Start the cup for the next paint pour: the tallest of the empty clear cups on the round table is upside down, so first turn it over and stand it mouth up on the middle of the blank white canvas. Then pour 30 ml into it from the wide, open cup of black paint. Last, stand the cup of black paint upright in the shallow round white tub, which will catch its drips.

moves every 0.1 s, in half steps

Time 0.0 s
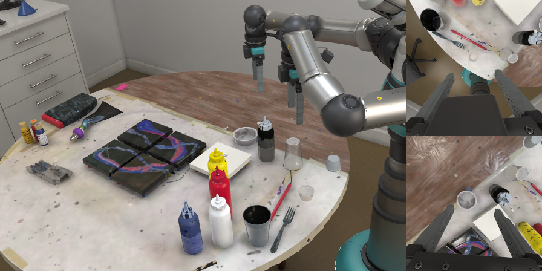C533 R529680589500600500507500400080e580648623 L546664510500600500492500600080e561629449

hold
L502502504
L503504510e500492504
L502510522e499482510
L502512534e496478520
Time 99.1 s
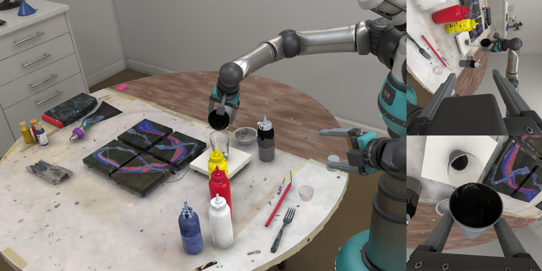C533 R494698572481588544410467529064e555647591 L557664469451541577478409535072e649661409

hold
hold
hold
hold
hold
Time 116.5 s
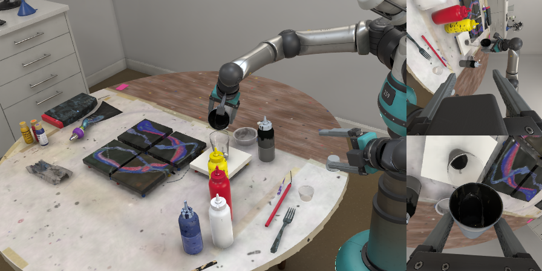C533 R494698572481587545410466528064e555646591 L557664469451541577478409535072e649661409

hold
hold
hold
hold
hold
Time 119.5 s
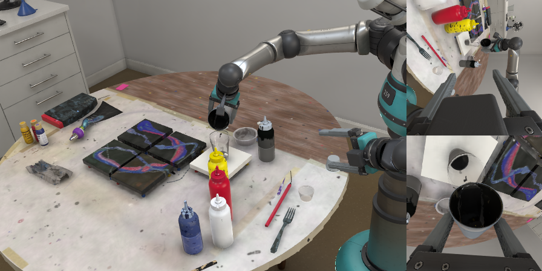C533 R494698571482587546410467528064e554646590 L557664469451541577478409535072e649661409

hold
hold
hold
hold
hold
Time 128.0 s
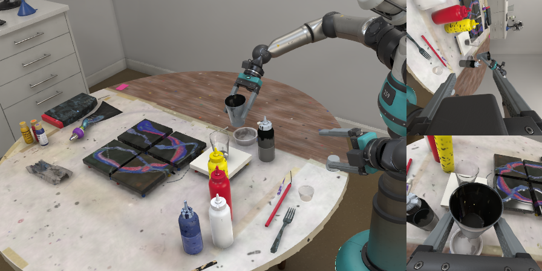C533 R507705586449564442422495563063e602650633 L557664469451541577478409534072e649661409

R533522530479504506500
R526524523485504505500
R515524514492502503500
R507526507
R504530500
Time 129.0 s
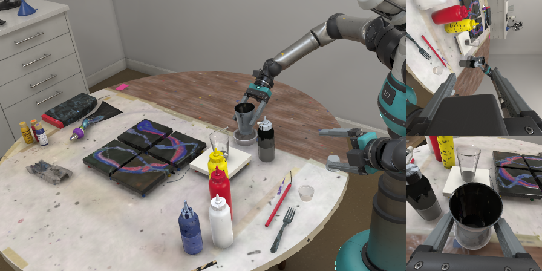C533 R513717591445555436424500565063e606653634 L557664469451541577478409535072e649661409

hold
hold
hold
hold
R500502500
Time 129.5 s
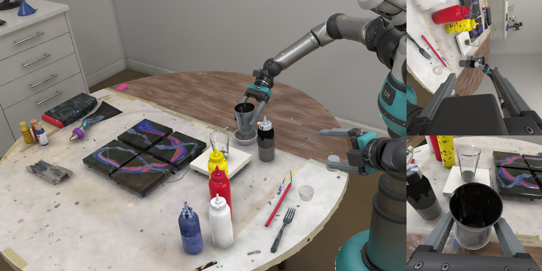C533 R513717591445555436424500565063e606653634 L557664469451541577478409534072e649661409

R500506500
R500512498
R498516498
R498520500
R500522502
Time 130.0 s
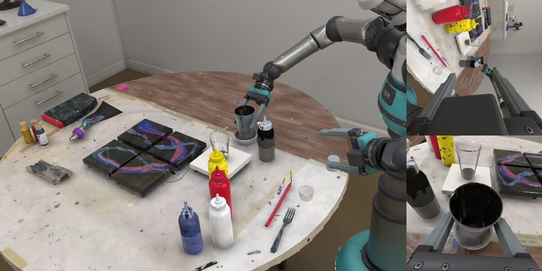C533 R513720591445555436424500565063e605655633 L557664469451541577478409534072e649661409

R500522502
R498522500
R498522500
R498520500
R498512502
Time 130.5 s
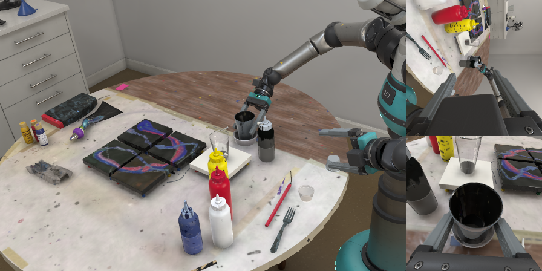C533 R512726591445555436424500565063e604660631 L557664469451541577478409535072e649661409

R500506500
R500504500
hold
hold
R500504500500500500516
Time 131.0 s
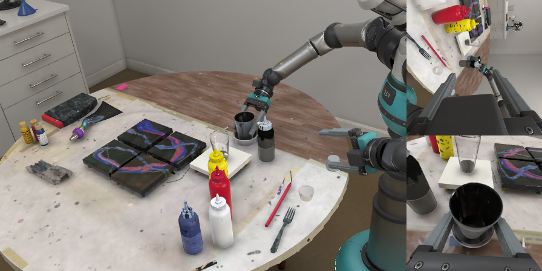C533 R512726591445554436424500565063e604660631 L557664469451541577478409534072e649661409

hold
hold
hold
hold
hold
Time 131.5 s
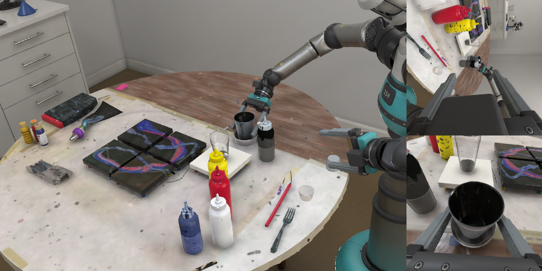C533 R512727591445554436424500565079e603661631 L557664469451541577478409534072e649661409

R502498502
R505496507
R509492511
R514488516
R520482522
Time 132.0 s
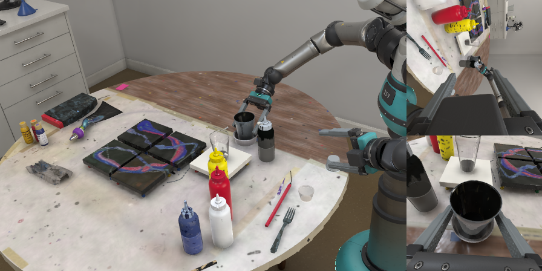C533 R514725594445554436424500565079e605658632 L557664469451541577478409534072e649661409

R523478527
R525472531
R529468533
R529462535
R527460533
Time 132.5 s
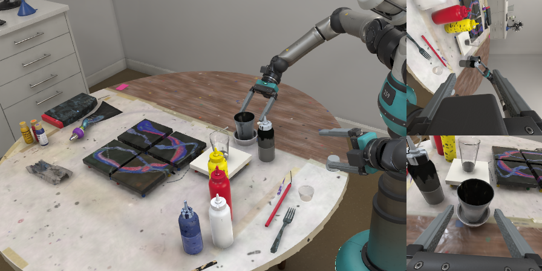C533 R521717602445555437424500565079e610647635 L557664469451541577478409534072e649661409

R523458529
R523462527
R520466522
R516470518
R511476513
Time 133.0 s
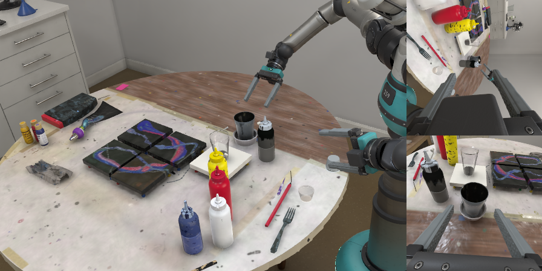C533 R527707609445554437424500565079e612633636 L557664469451541577478409534072e649661409

R509484509
R506492505
hold
hold
hold
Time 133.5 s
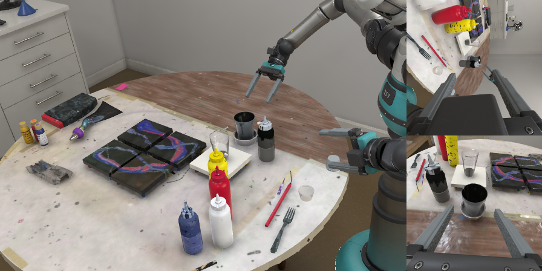C533 R528705610445554436424500565079e612631636 L557664469451541577478409534072e649661409

hold
hold
hold
hold
hold
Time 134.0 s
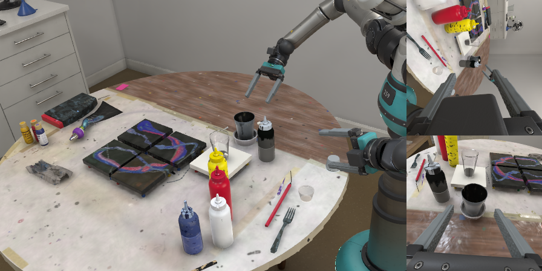C533 R528705610445554436424500565079e612631636 L557664469451541577478409534072e649661409

hold
hold
hold
hold
hold
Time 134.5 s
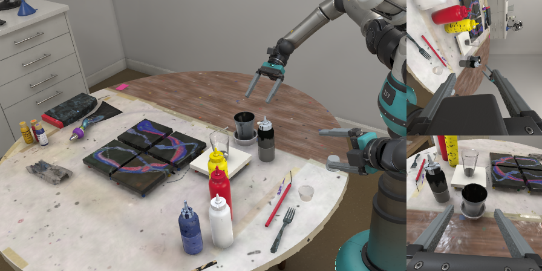C533 R528705610445554436424500565079e612631636 L557664469451541577478409535072e649661409

hold
hold
hold
hold
hold
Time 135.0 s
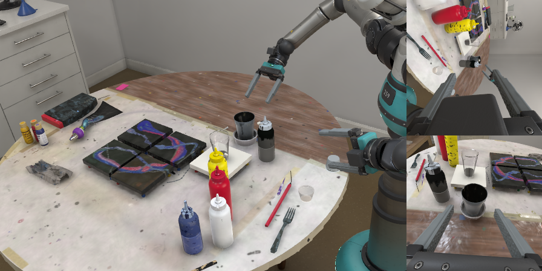C533 R528705610445554436424500565079e612631636 L557664469451541577478409535072e649661409

done
